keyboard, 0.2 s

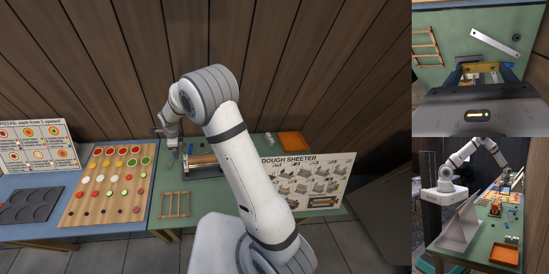R -153 661 478, 0 100 0, -11 0 99, 84. Base. Camera 810, 0 76 65, 100 0 0

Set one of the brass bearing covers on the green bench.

> a31 f32 w30 x10
